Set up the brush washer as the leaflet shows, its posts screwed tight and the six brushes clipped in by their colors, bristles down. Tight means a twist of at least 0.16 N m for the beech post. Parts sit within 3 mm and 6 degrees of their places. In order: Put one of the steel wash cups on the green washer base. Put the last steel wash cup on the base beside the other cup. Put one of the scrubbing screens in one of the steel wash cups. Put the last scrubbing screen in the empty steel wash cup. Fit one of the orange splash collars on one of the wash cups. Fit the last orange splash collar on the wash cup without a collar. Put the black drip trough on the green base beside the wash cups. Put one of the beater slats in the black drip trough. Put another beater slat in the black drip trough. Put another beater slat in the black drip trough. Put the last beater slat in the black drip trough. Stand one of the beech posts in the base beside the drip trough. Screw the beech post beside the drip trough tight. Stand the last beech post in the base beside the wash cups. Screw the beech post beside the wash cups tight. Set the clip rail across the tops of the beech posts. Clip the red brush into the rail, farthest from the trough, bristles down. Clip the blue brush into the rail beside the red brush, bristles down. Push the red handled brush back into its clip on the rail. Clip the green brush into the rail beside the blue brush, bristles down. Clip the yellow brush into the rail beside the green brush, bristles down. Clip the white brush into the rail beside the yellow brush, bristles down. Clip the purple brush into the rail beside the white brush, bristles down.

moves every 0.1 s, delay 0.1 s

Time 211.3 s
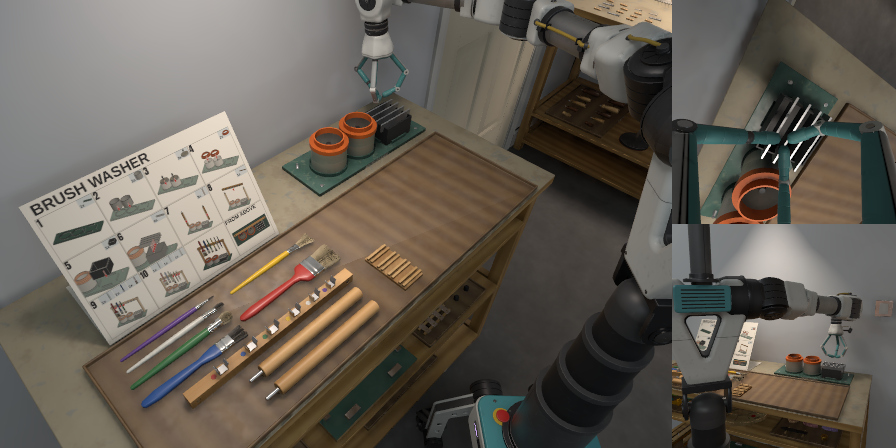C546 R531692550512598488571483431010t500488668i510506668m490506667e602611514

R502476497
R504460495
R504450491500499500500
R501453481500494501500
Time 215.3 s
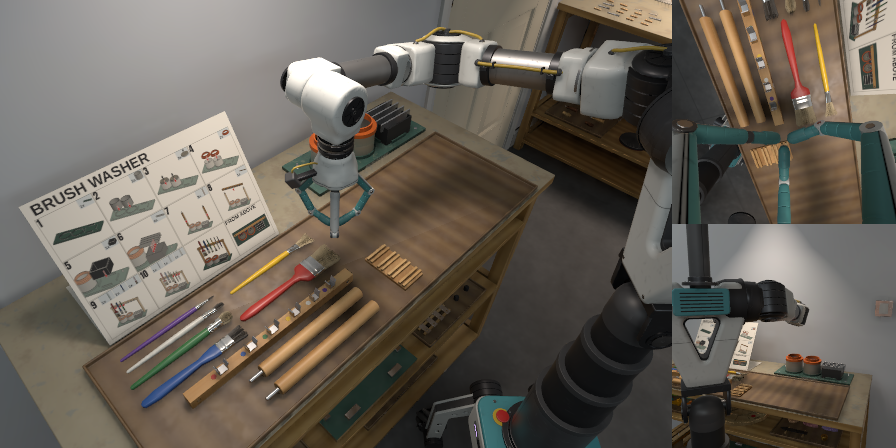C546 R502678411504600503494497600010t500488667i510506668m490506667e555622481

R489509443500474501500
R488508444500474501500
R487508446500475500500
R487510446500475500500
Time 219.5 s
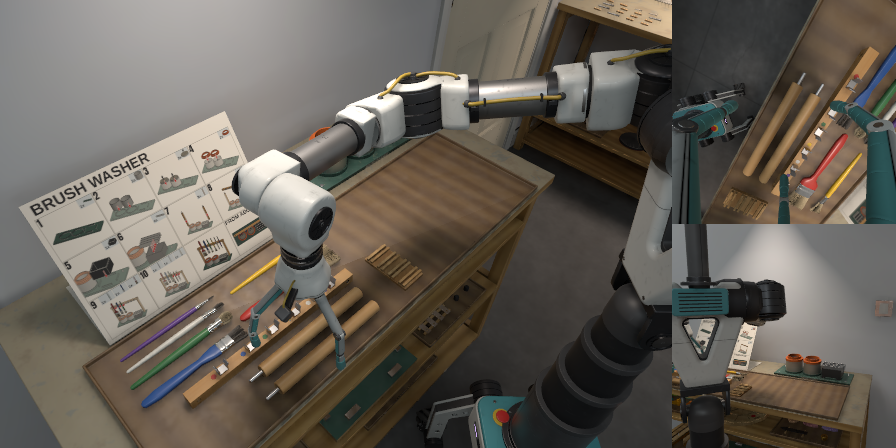C546 R491687366500600505428497569152t500418699i571541699m428542699e536622440

R502502499500499500500t500512500i489494500m511494500
R503503499t500512500i489493500m511494500
R503504499t500512500i489493500m511494500
R504506499t500512500i489493500m511494500
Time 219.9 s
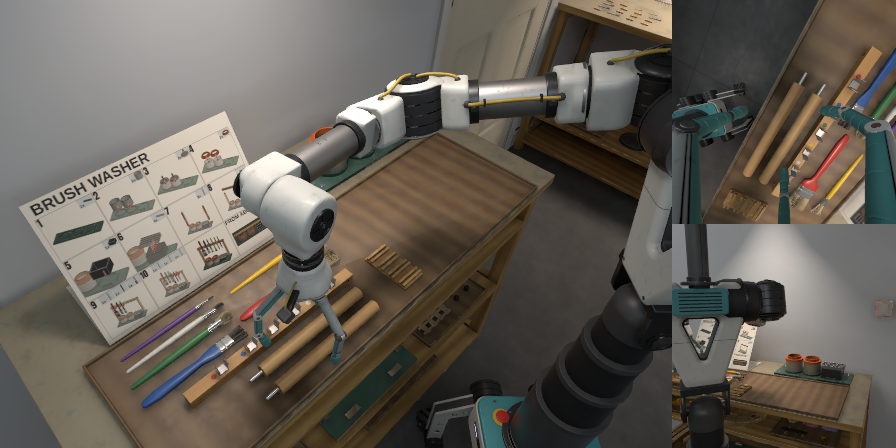C546 R491688366500600505427497569120t500434699i557534699m442534699e537623440

R504506499t500512500i489494500m511493500
R503507499t500512500i489494500m510493500
R502508499t500512500i489494500m510494500
R501511499t500512500i490494500m510494500
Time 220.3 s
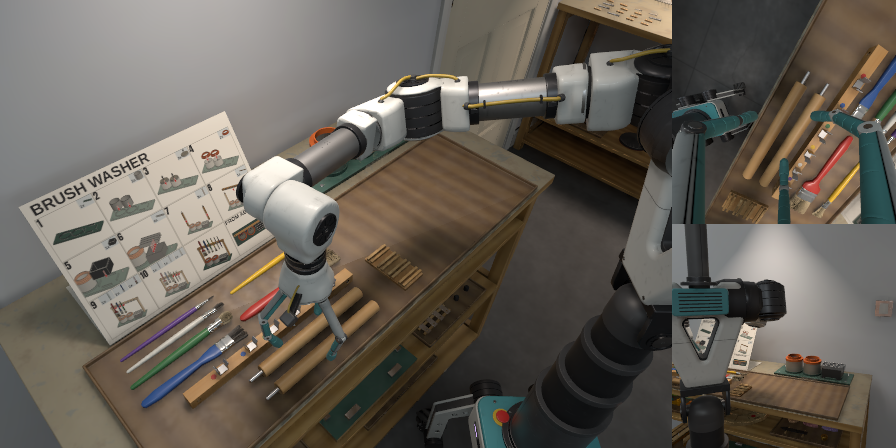C546 R492690366500600505427497569088t500450699i543525699m456525699e537624440

R501513499t500512500i490494500m510494500
R501514498t500512500i490494500m510494500
R501515498t500511500i490494500m510494500
R501515498t500503499i496498499m504498499
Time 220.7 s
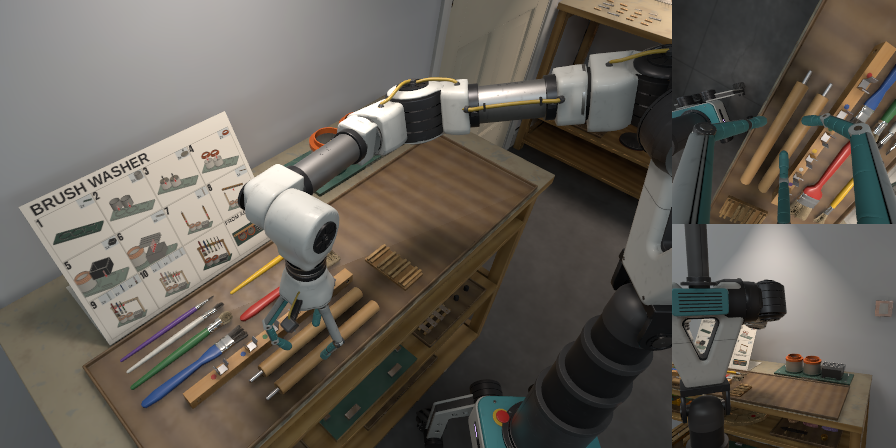C546 R492695366500600505427497569058t500466700i531518699m468518699e537626440

R501514499t500509498i488493497m512493497
R500513500t500502500i498499500m503499500
R500513500t500505499i494497499m506497499
R500511499t500497501i504502502m497502502
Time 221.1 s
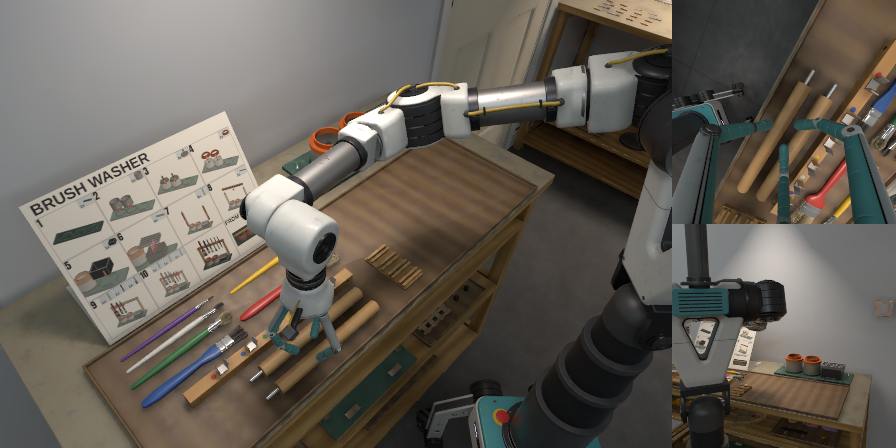C546 R492699366500600505427497569035t500475698i520512698m479512698e538628440

R501509499t500498501
R501505499
hold
hold
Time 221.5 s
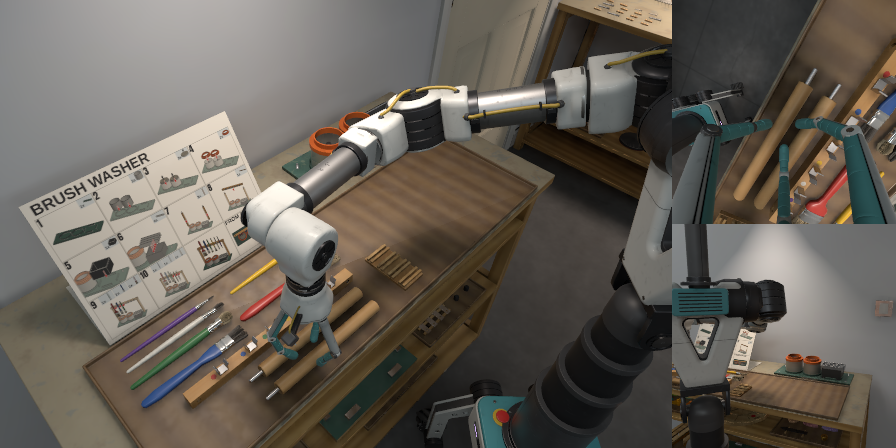C546 R492703366500600505427497568041t500473699i523513699m477514700e538630439

hold
R501500499
R501502499
R501504500
R501506500
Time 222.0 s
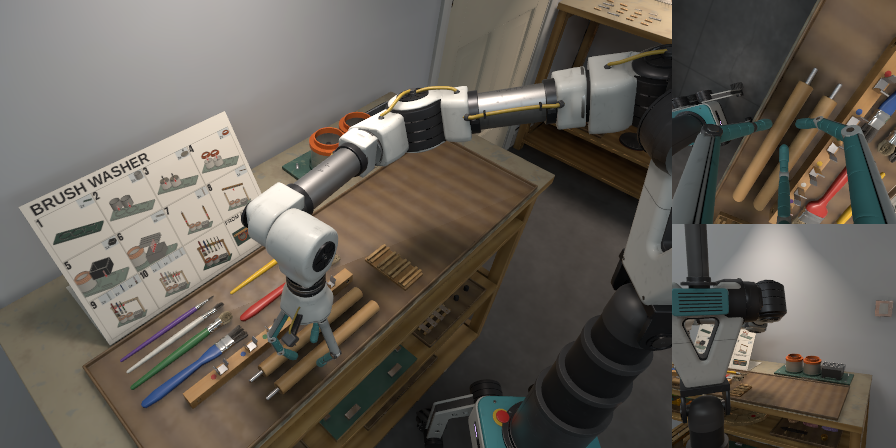C546 R492704366500600505427497569041t500473700i524513700m477514700e538630439

R501506500
R501507499
R501507499
R501507498
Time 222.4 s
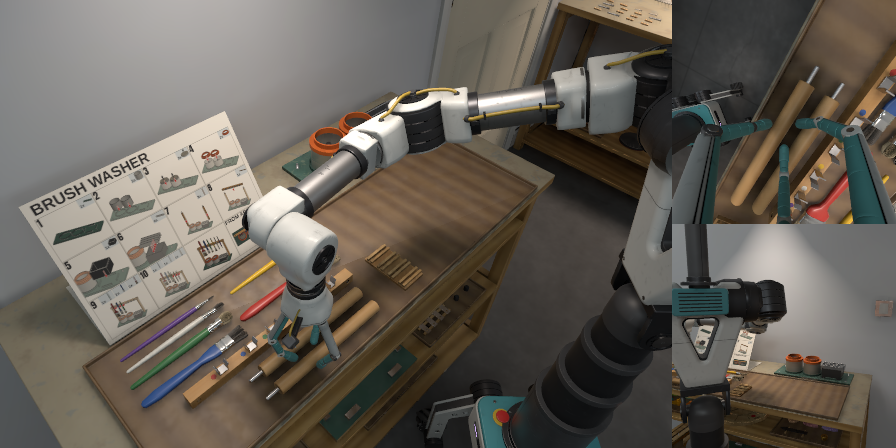C546 R492706366500600505427497569041t500473700i524513700m477514700e539631439

R501506498
R501505498
R501504498
R502504499
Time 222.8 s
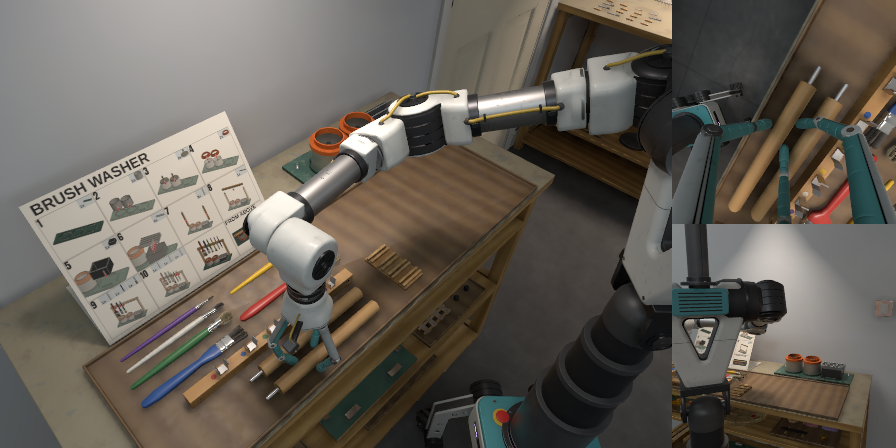C546 R492708366500600505427497569042t500473700i524514700m477514700e539632439

R502503499
R502502499
hold
hold
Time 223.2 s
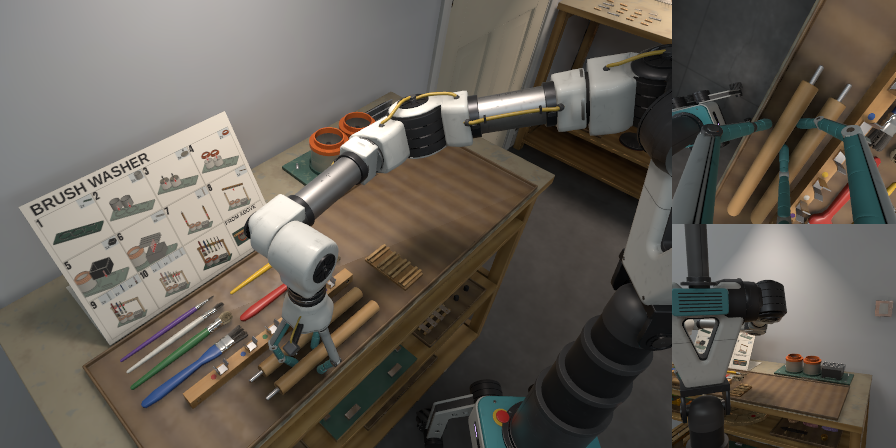C546 R492710366500600505427497569042t500473700i524514700m477514700e539633439

hold
Rt500503500i497498500m502498500
Rt500505500i496497500m504497500
Rt500505500i495497500m504497500
Rt500505500i495497500m505497500
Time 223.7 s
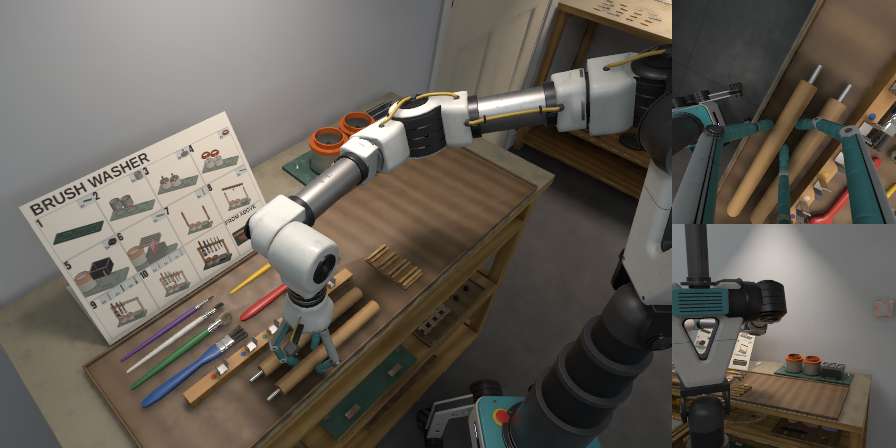C546 R492710366500600505427497569036t500476700i521512700m479512700e539633439

Rt500500499i500500499m505497500
Rt500507498i492495497m509495497
Rt500515495i483490493m516490493
Rt500521493i476486491m522486490
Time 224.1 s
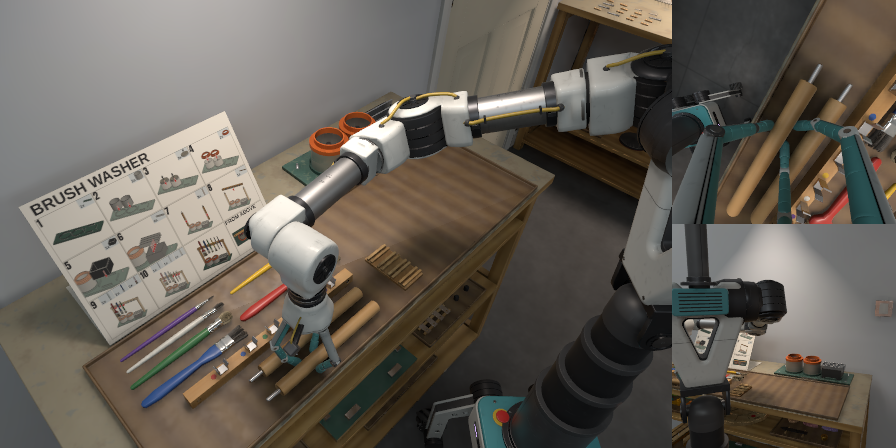C546 R492710366500600505427497569028t500477699i516511698m485511699e539633439

hold
Rt500518495i488489495m513489495
Rt500506500i493496498m508496498
Rt500502501i497499500m503499500
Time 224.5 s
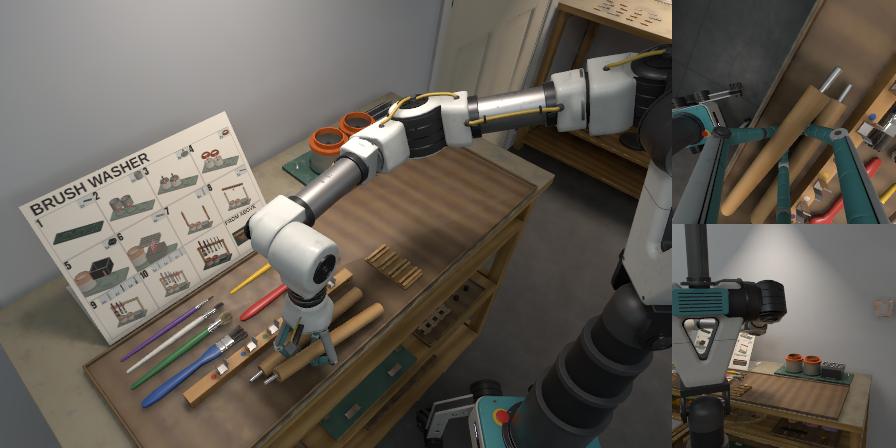C546 R492710366500600505427497569000t500492695i504502694m495502694e539633439

Rt500500501i499500501m501500501
Rt500499501i500501501m500500501
Rt500495502i505503502m495503502
Rt500490503i510506503m490506503
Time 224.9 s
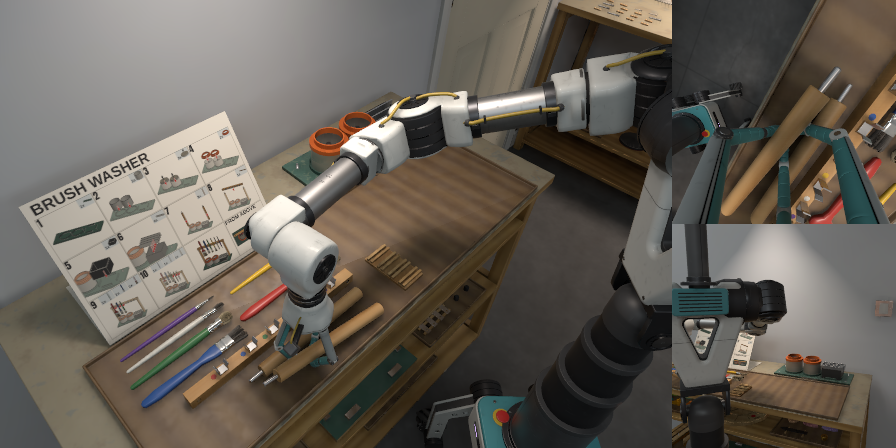C546 R492710366500600505427497569002t500491697i505503696m494503696e539633439

Rt500490502i512507503m489507503
Rt500492501
Rt500496500i505502501
Rt500498500i503501501m499500500
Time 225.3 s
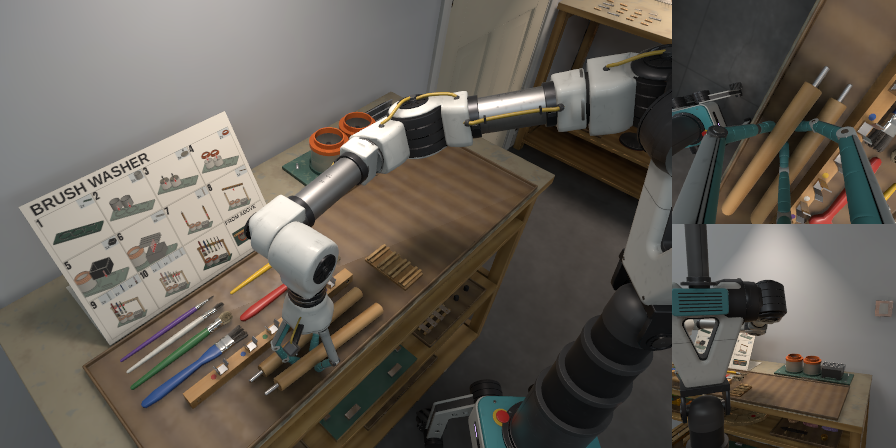C546 R492710366500600505427497569028t500478700i517511699m483510700e539633439

hold
Rt500498500i503501500m498501500
Rt500499500i501500500
Rt500497500i501501500m497502500
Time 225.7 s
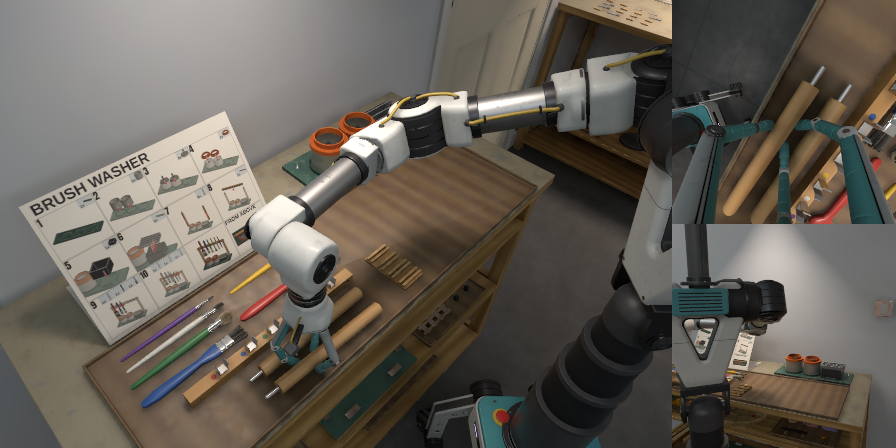C546 R492710366500600505427497569033t500476700i520512700m482511700e539633439

Rt500499500
Rt500498500i502501500m496502500
hold
hold
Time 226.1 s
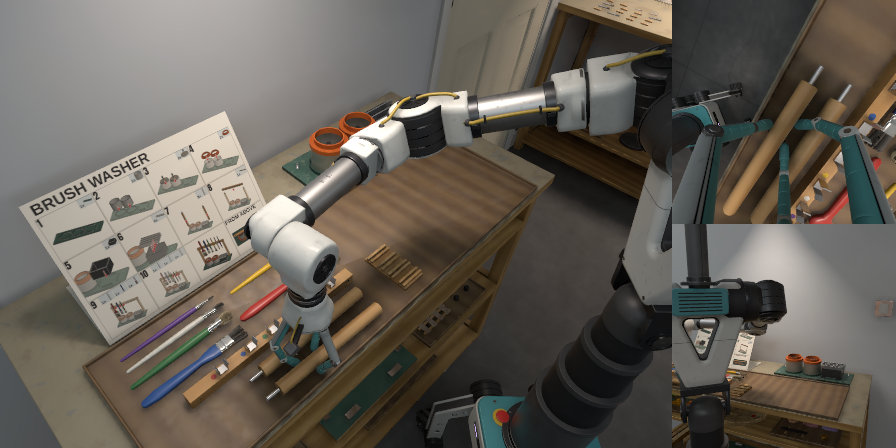C546 R492710366500600505427497569038t500474700i521513700m478513700e539633439

hold
Rt500499500i502501500m498501500
R501498499
R501497499
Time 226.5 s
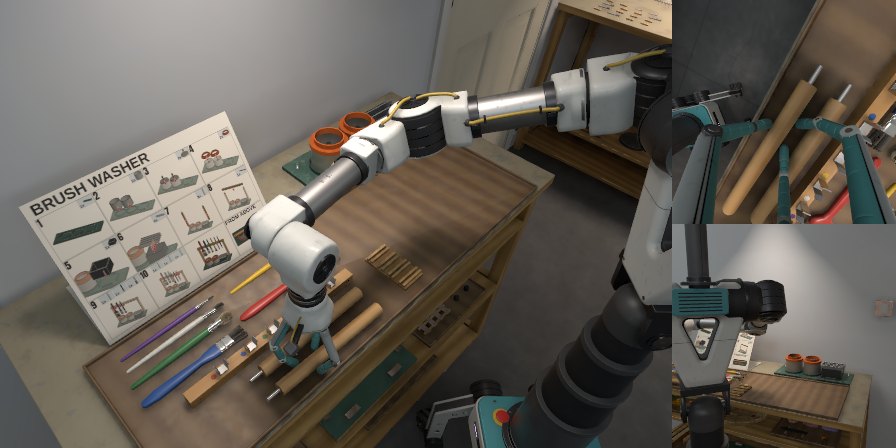C546 R492710366500600505427497569042t500472700i523514700m476514700e539633439

R502496499
R501496499
hold
hold
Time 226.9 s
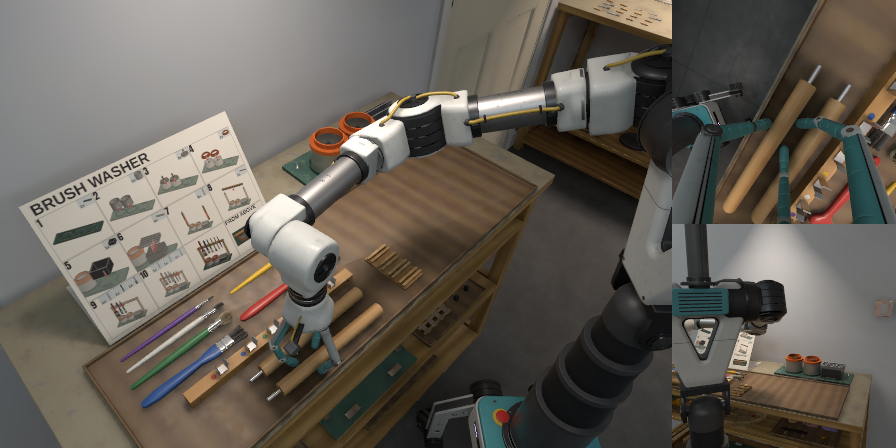C546 R492709366500600505427497569044t500472700i524514700m475515700e539632439

R501498499
hold
hold
R500498500
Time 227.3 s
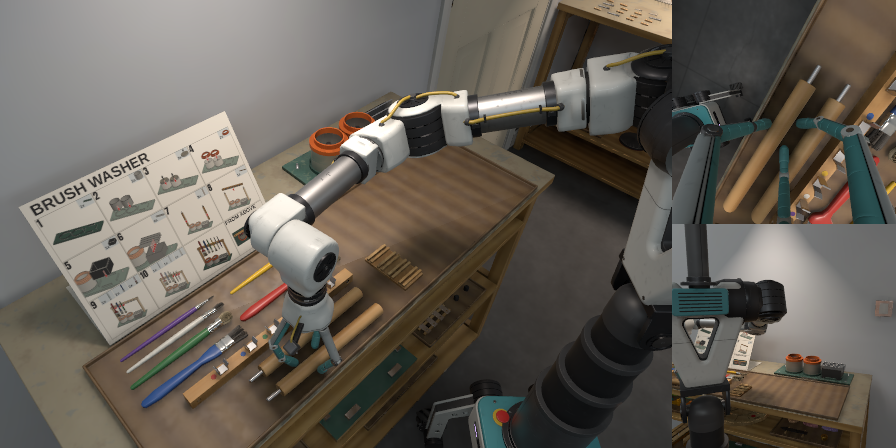C546 R492709366500600505427497569044t500472700i524514700m475515700e539632439

R500497500t500504500i497498500m503498500
Rt500504499i495497499m504498499
Rt500508498i490494497m509495498
Rt500507497i490494496m509494497
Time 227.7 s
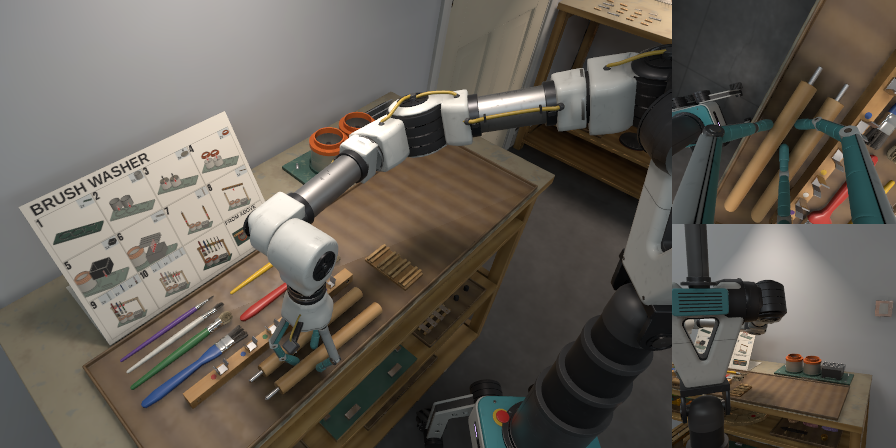C546 R492708366500600505427497569037t500475699i521512700m478513699e539632439

Rt500501500i499499500m500500501
Rt500504500i497496500m501498500
Rt500506499i496495499m504497499
hold
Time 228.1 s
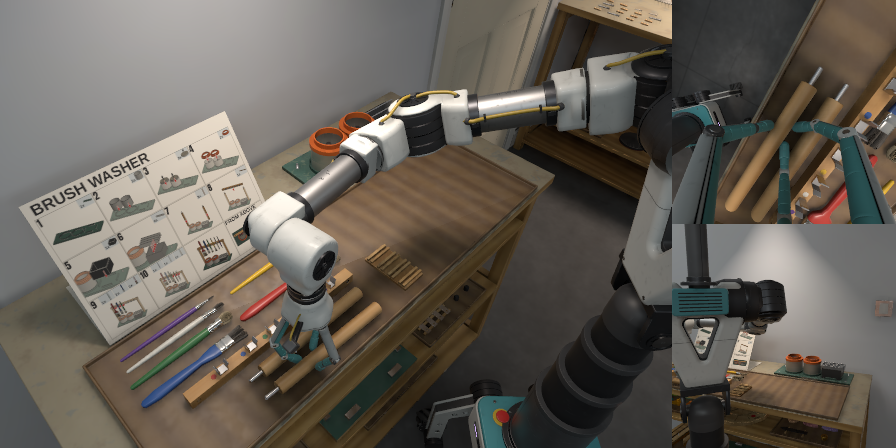C546 R492708366500600505427497569030t500477699i516511699m482511699e539632439

Rt500505499i497496499m502498499
Rt500503500i499497500m498499501
Ri500497500m497500501
Rt500502500i501498500m497500501
hold
Ri501498500
Ri501498500
Rt500501499m498500500
R501500499
R501501499t500501500i501499500m499500500
hold
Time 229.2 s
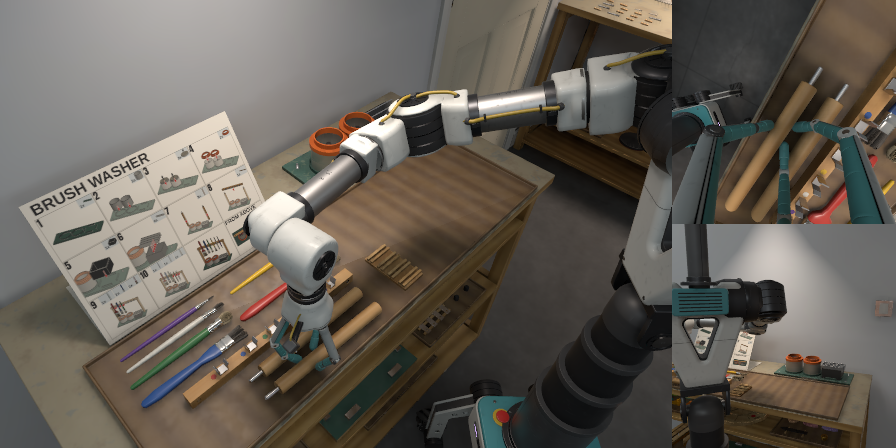C546 R492708366500600505427497569031t500476699i516512699m481511699e539632439

Rt500505499i497496499m505497499
Rt500510497i491493497m510494497
Rt500512497i488491496m513492496
Rt500512497i489491496m509493497
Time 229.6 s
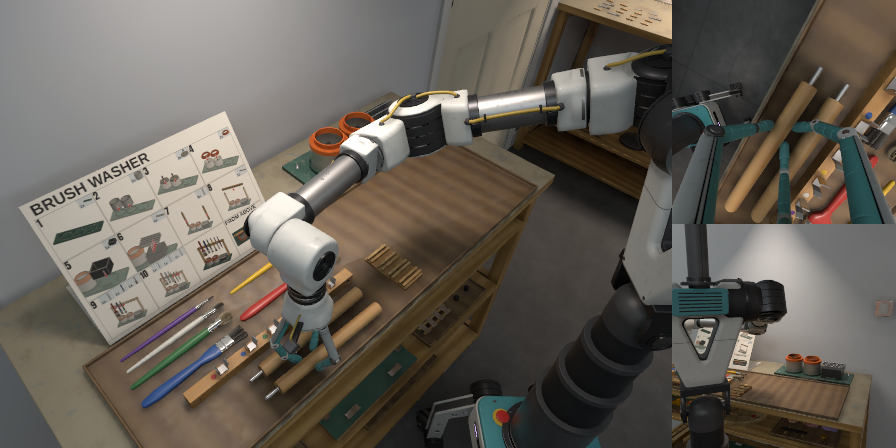C546 R492708366500600505427497569028t500477699i515511699m484511699e539632439

Rt500513497i493491497m505493498
Rt500512497i496491498m503493498
Ri496490498m502492498
hold
hold
Ri497489498m502491499
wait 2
R501499499i498489498m501491498
R501498499t500512497i499490498m500492499
R501496499
R501494498t500511497i500490498m498493499
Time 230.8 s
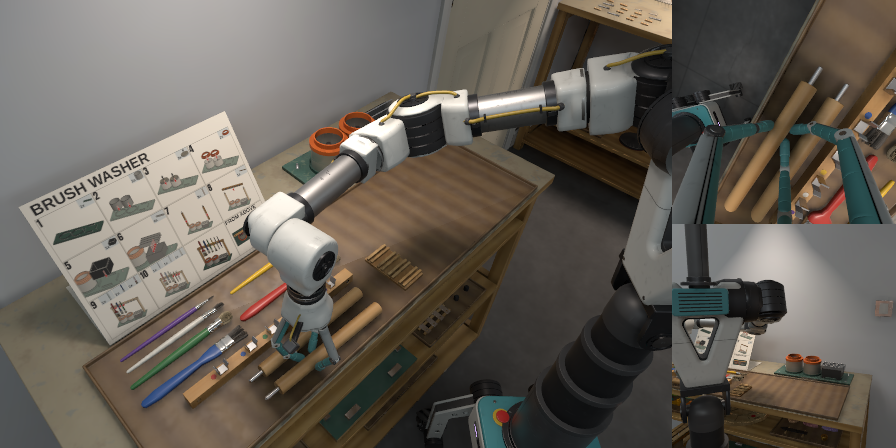C546 R492708366500600505427497569023t500477699i511510698m487509698e539632439

R502493498i501491499
R502493498
R501494499t500512497i500490499m500492499
R501495499t500513497i499490498
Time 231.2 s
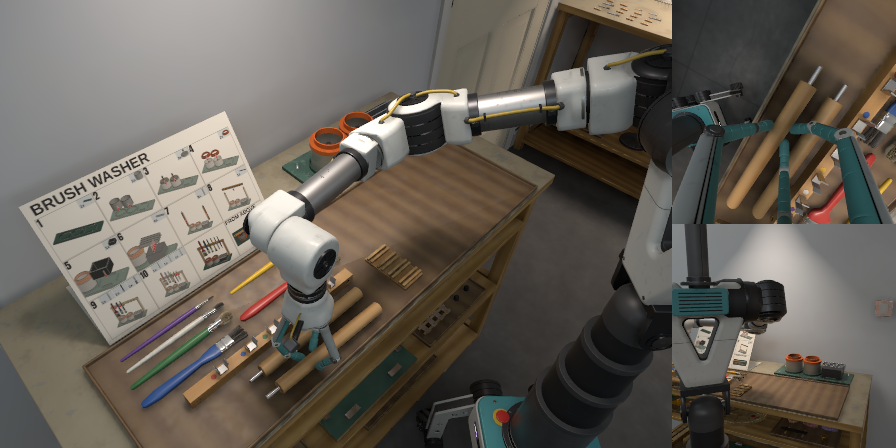C546 R492707366500600505427497569024t500476699i512509698m486509698e539631439

R500496499
R501497499t500513496i499490498
hold
hold
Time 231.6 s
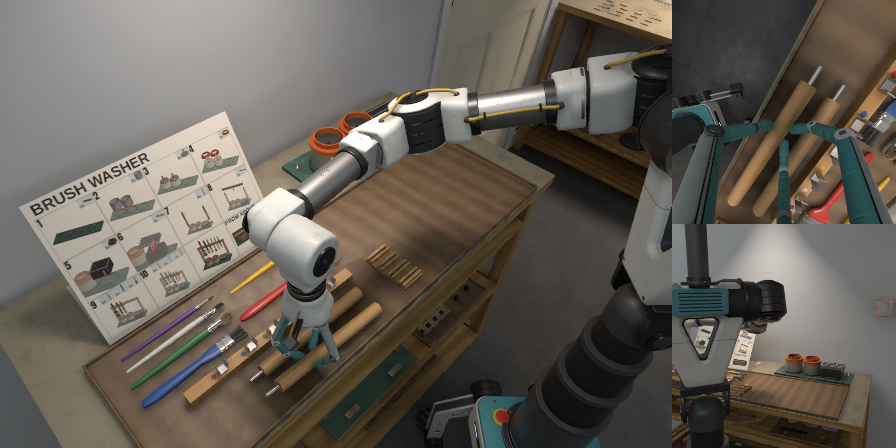C546 R492706366500600505427497569023t500476699i511509698m486508698e539631439

hold
R502495500498500502500
R502490500496500504500
R503485501493500507500
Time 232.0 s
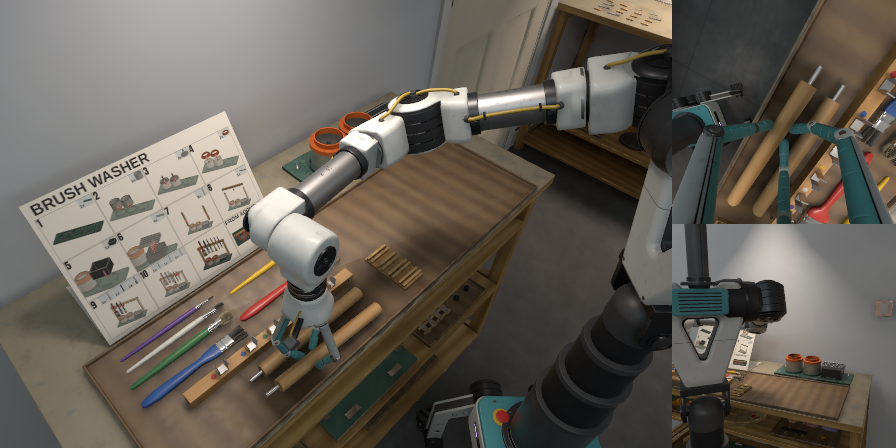C546 R492705366499600504427497569023t500476699i511509698m486508698e539631439

R504480502491500509500
R505476503489500511500
R505472504488500512500
R505471504487500513500e518504541
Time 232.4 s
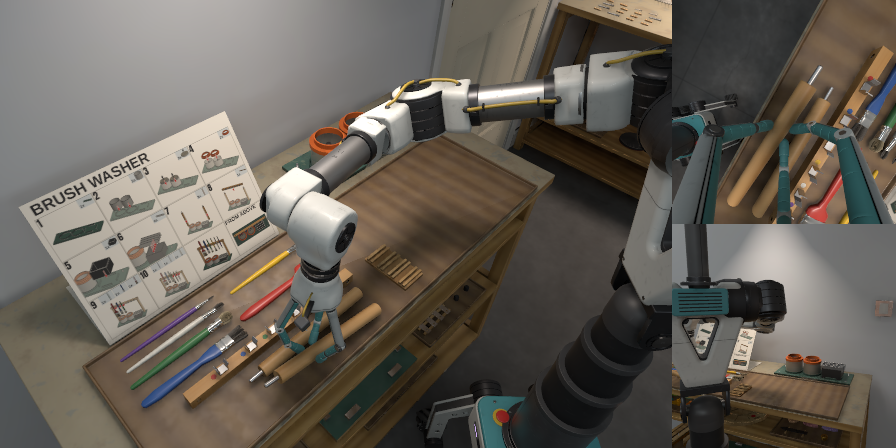C546 R492700366489599494428496569023t500476699i511509698m486508698e541631449

R504471503486500513500
R505472502486499513500
R505474502486499514500
R506474502486499514500
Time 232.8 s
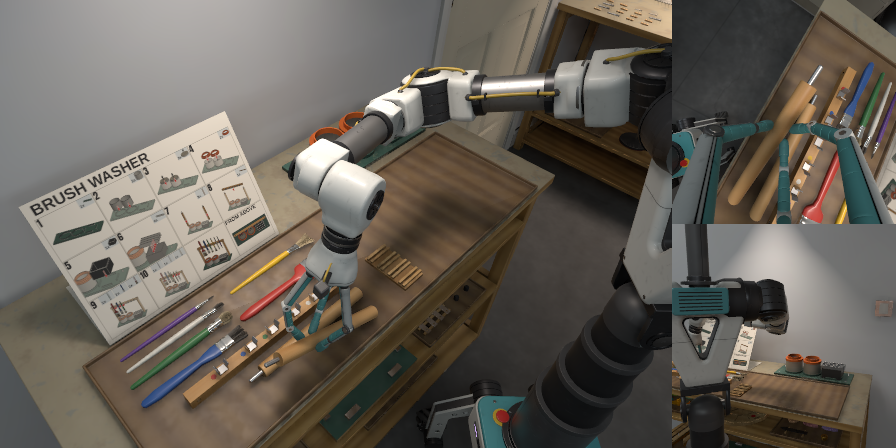C546 R492691366475595479428497569023t500476699i511509698m486508698e546632461

R506476502486500514500
R506477502486500514500
R505480502486500514500
R505482502486499514500
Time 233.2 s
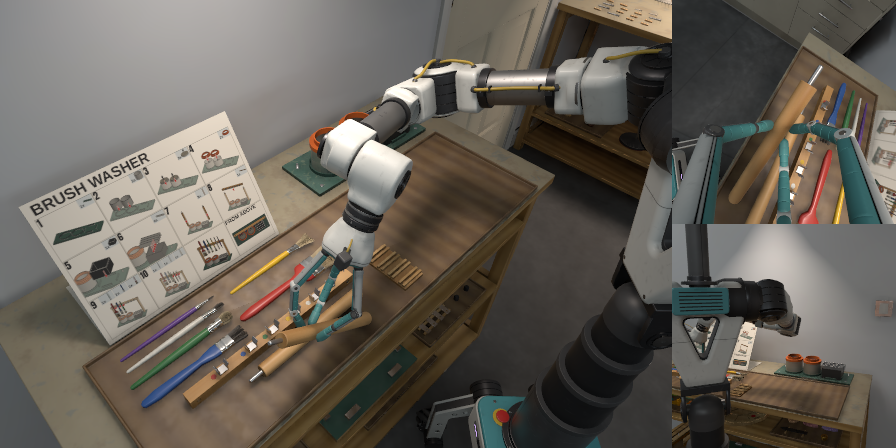C546 R493683366461585465428496570023t500476699i511509698m486508698e554633473

R504483503486499513500
R504484503486499514500
R505485503486499514500
R505486502486499514500
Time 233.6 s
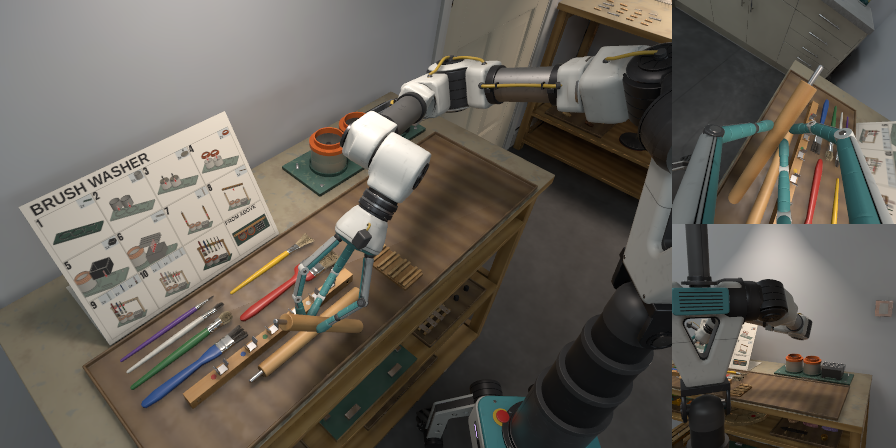C546 R493678366450572452428496570023t500476699i511509698m486508698e562636482

R504486502486499514500
R502487502486499514500
R500487502485499514500
R500486503485499514500
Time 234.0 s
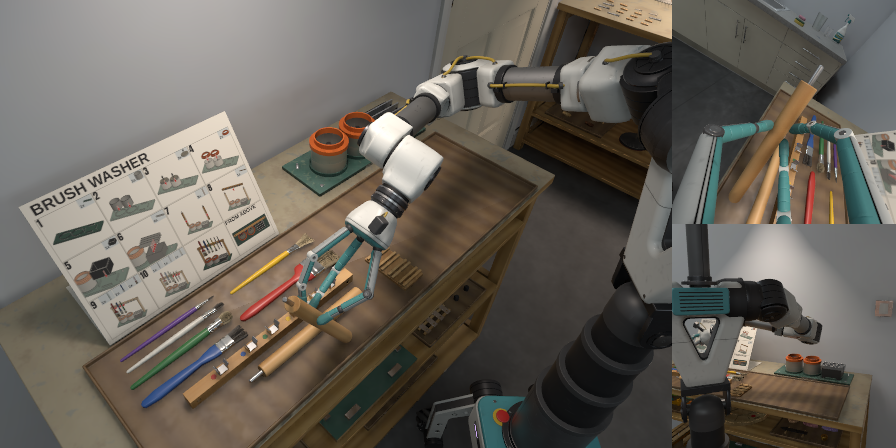C546 R492673367440555442428496570023t500476699i511509698m486508698e572640489

R501486503485499514500
R501485503486499514500
R501486502486499514500
R499485503486499514500
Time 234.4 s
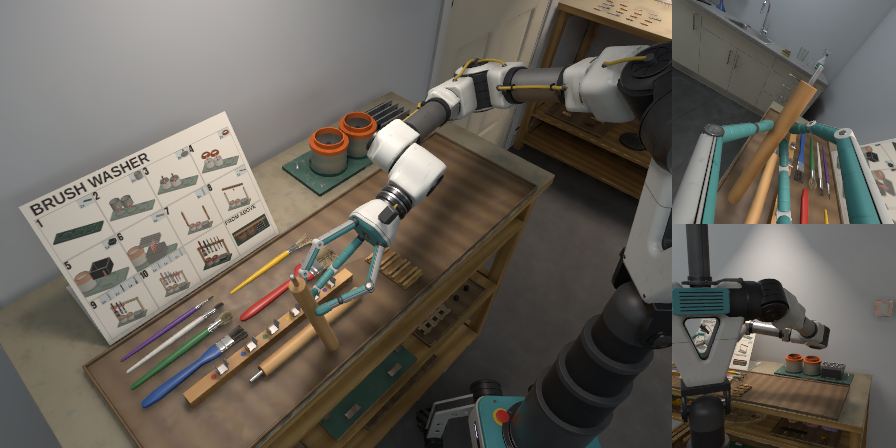C546 R491668367434536433428497569023t500476699i511509698m486508698e580643494

R499485503486499513500
R498485504486499512500
R499486503488499511500
R498489503490499510500
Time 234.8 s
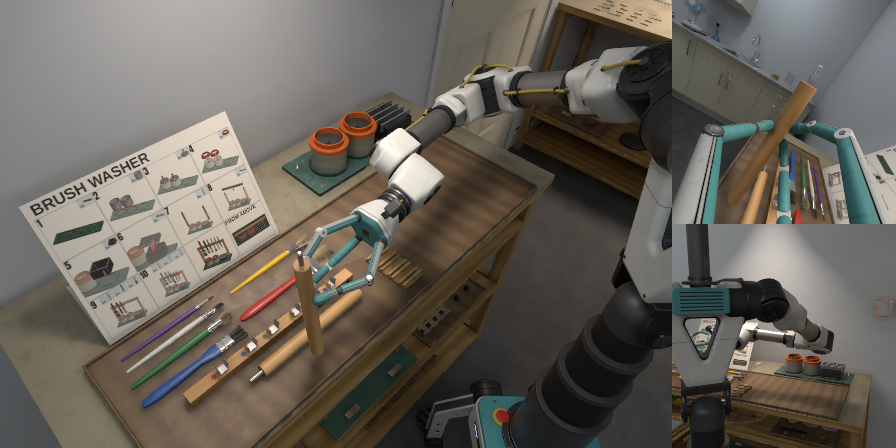C546 R490662368432516429428498569023t500476699i511509698m486508698e586647495

R499492502492500508500
R500495501495500505500
hold
hold
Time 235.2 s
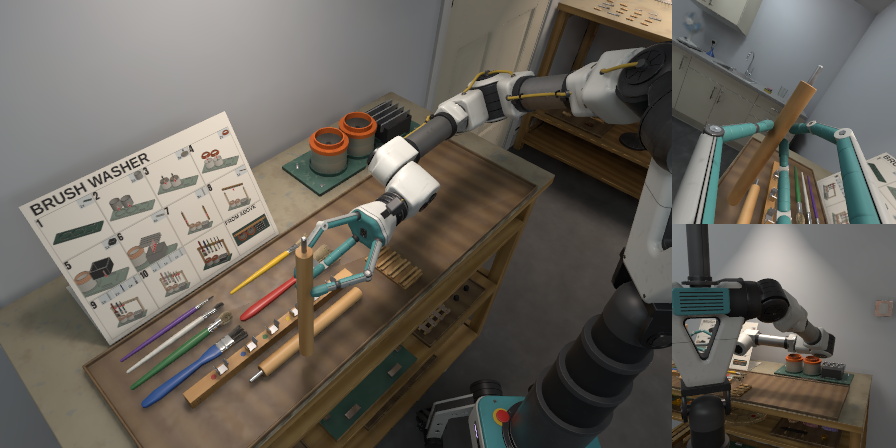C546 R489659369431504428427498569023t500476699i511509698m486508698e589650495

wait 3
R501498498
hold
hold
R501497504
R500495512500501500500t500514496
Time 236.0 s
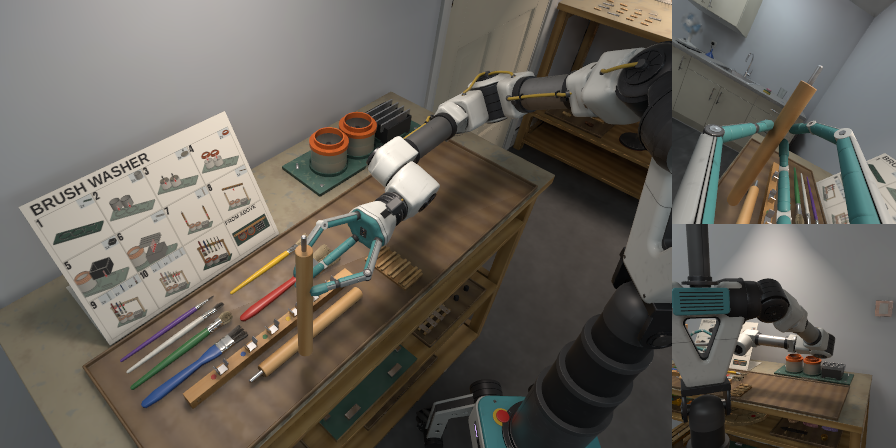C546 R489659369431504428427498569023t500476699i511509698m486508698e590651494

R500492525500503500500
R499488537500504500500
R499484549500505501500
R497481557500506501500
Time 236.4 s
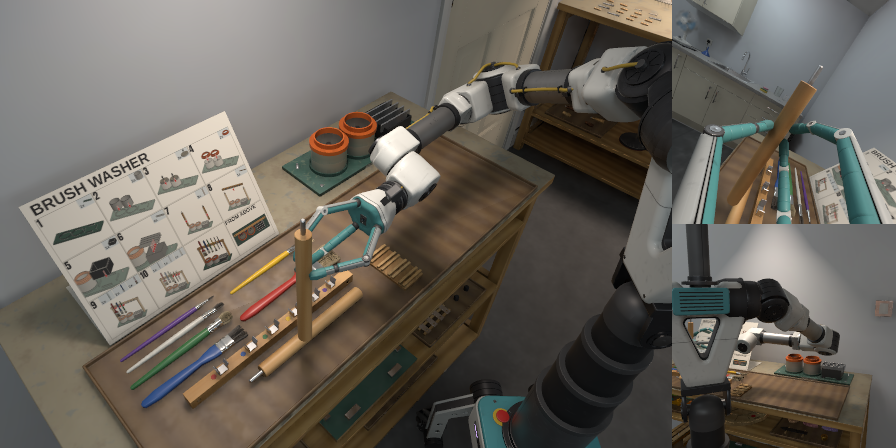C546 R489657377429504430429498571023t500476699i511509698m486508698e592647498

R497479560500506501500
R498479560500506500500
R497478560500506500500
R496479561500507500500
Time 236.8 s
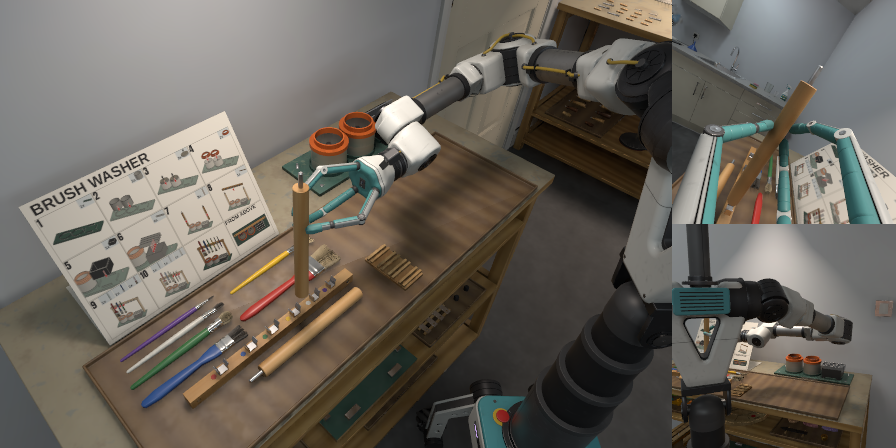C546 R487651397425503434434498575023t500476699i511509698m486508698e600635508

R495479563500507500500
R497482563500507500500
R502484563500507501500
R507488563500508501500
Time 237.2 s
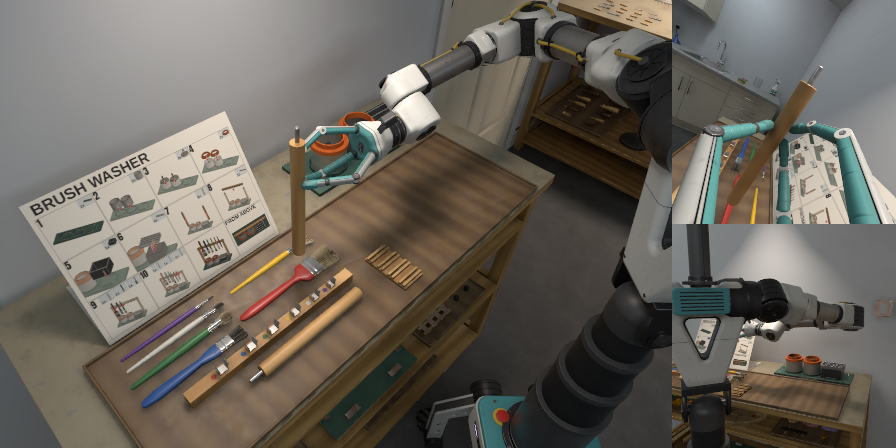C546 R485645418420504440440498580023t500476699i511509698m486508698e609620514

R514490562500508500500
R518491561500509500500
R521492561500509500500
R522494562500509501500
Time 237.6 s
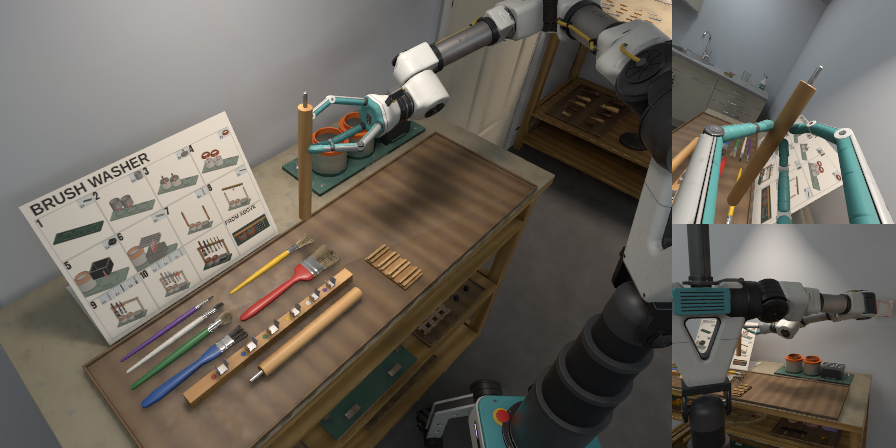C546 R488642439415504448447498585023t500476699i511509698m486508698e620608518

R522494562500509501500
R522494561500508501500
R522494560500509500500
R522494559500509500500
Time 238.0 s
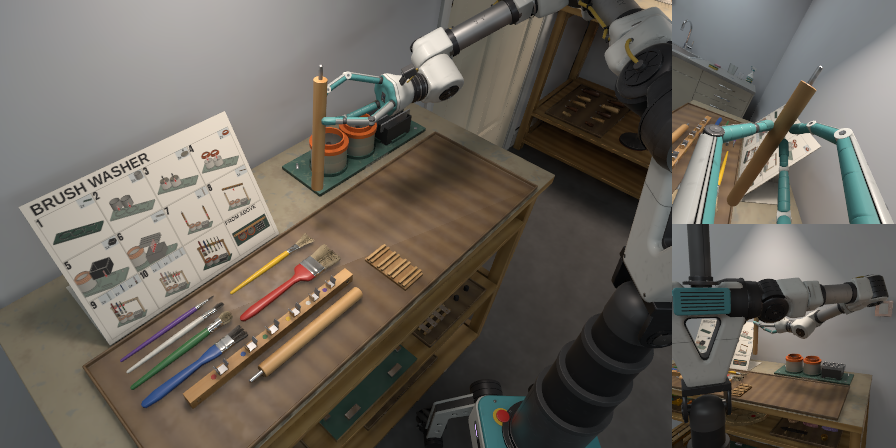C546 R494641459410503456456497590023t500476699i511509698m486508698e630594518

R522494560500509500500
R522493561500509500500
R522493561500509500500
R523492561500509501500
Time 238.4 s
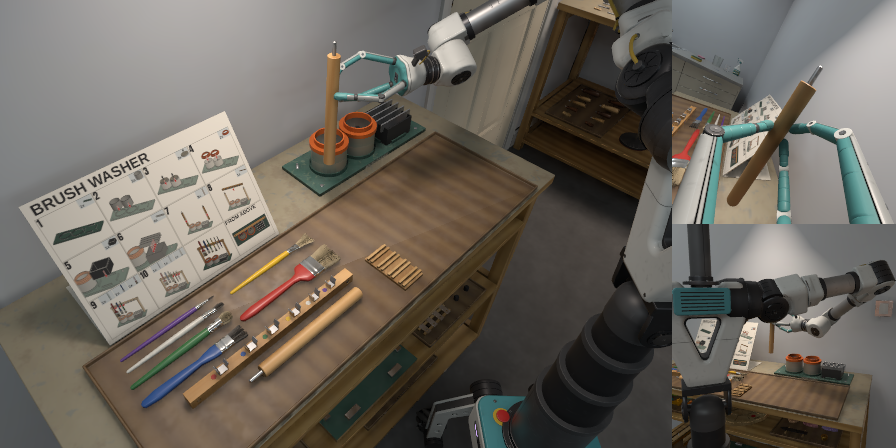C546 R501639480406504465465498594023t500476699i511509698m486508698e637582516

R525494560500509501500
R526494560500510500500
R529496559500511500500e516485492
R531497558500514499500
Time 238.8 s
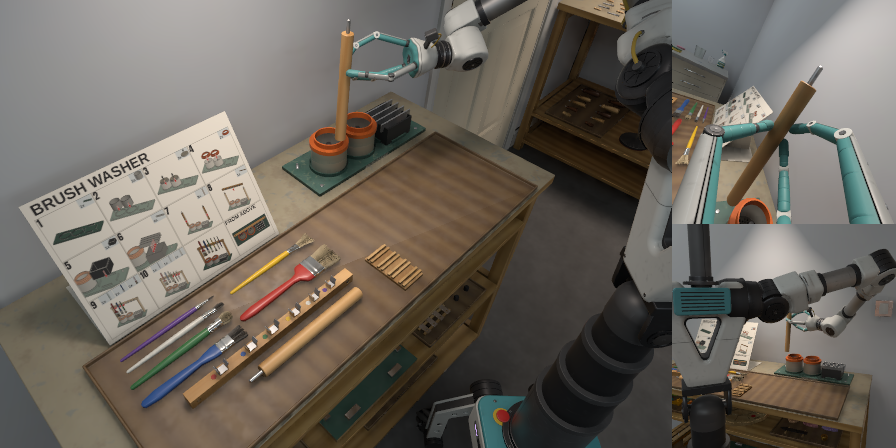C546 R508638500403504475475498597023t500476699i511509698m486508698e642574514

R533499556501515499500
R534499554501516499500
R534499552501516499500
R533500552500516499500
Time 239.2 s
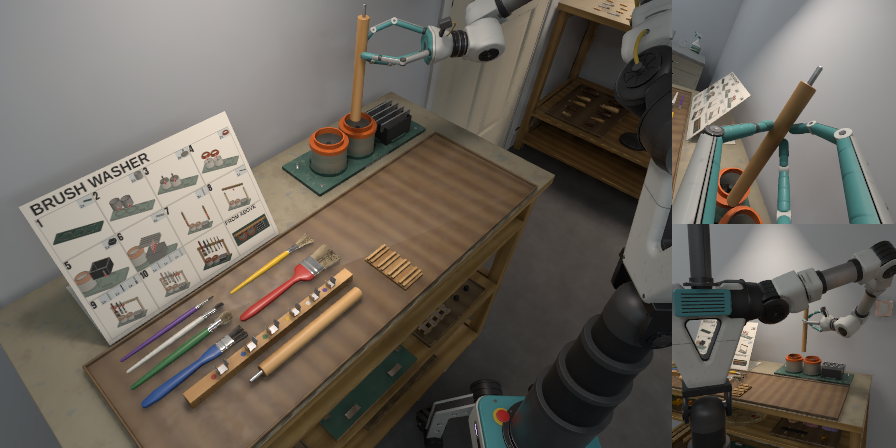C546 R518638520401505490490497599023t500476699i511509698m486508698e648569511

R533500552500516499500
R534501552501516498500
R536501553501516498500
R536501553501516498500
